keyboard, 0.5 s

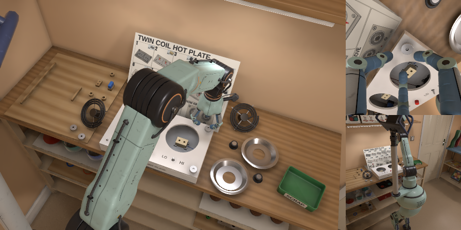R 168 918 661, -1 100 1, -27 1 -96, 43, tips 0 -30 146, 25 15 147, -26 14 147. Base. Camera 1030, 4 80 60, 100 -5 0

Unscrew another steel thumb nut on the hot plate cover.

> d14 f2 e8
